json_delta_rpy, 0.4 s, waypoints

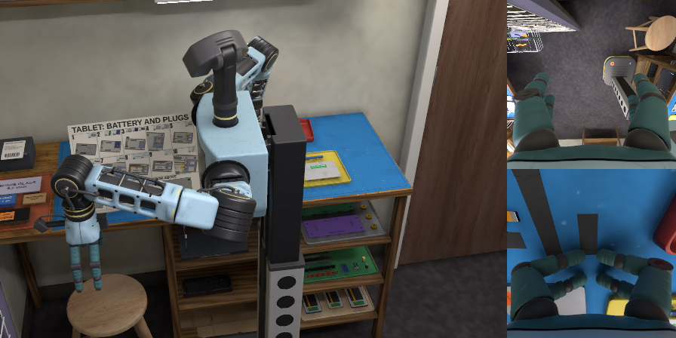R -114 -579 845, -1 6 -100, -100 -6 0, 12, tips 19 -14 108, 19 14 108, -19 13 109, -19 -14 109. L 386 409 1288, 0 0 -100, 0 -100 0, 112, tips 19 66 131, 19 -66 131, -19 -66 131, -19 66 131. Base. Camera 205 1411 2227, -13 -80 -59, -99 16 1

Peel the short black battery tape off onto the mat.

{"right": {"position": {"x": 0.2, "y": -0.1, "z": -0.2}, "rotation": {"roll": 0.1, "pitch": 0.0, "yaw": 0.0}, "grip": 0.18, "thumb": {"thumb_x": 0.0, "thumb_y": -4.5, "thumb_z": 2.6}, "index": {"index_x": 0.0, "index_y": 2.9, "index_z": 1.0}, "middle": {"middle_x": 0.0, "middle_y": 1.9, "middle_z": 0.2}, "ring": {"ring_x": 0.0, "ring_y": -1.9, "ring_z": 0.2}}, "left": {"position": {"x": -0.2, "y": 0.2, "z": 0.0}}, "base": {"forward": 0.0, "left": -0.1, "turn_left": 0.0}}
